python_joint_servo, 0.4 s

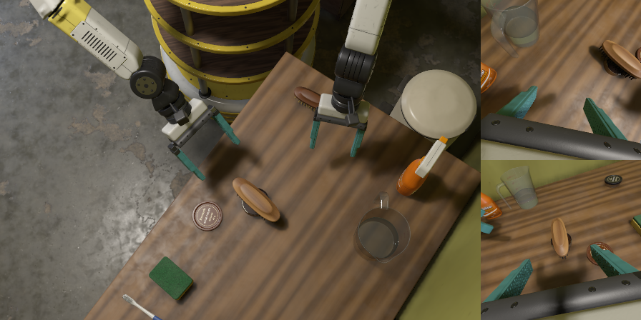R joints 56 54 56 119 57 -11 54, 667 -134 139, 58 45 -68, 61 -79 1, 110. L joints 19 39 21 108 138 -15 9, 685 147 125, 39 -16 -91, -38 -93 0, 88. Camera 1091 -103 1531, -28 2 -96, 16 99 -3
right.servo_j([0.971, 0.942, 0.986, 2.081, 1.002, -0.189, 0.949])
right.gripper.move(0.110)
left.servo_j([0.336, 0.686, 0.361, 1.880, 2.414, -0.261, 0.155])
left.gripper.move(0.088)

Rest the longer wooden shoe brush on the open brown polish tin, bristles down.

finish()
